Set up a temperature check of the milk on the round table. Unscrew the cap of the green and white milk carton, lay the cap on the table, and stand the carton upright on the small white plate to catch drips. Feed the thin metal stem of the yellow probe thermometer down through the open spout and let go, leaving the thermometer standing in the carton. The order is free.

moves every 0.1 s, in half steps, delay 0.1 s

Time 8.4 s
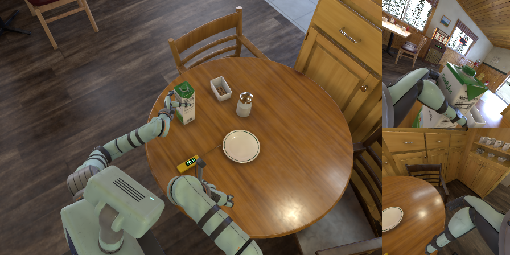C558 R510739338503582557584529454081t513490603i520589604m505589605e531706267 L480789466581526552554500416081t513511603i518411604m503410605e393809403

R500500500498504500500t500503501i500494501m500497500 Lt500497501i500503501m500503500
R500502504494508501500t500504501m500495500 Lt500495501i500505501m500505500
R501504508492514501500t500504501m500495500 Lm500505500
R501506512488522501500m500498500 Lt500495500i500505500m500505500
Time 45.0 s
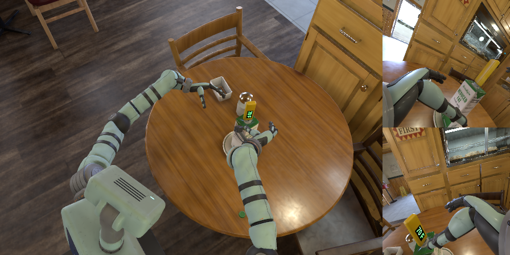C558 R549742398492553584600500510074t513496605i520583606m505583605e536729285 L513774450555525420418500443081t513510603i518411604m504411606e416777423

done
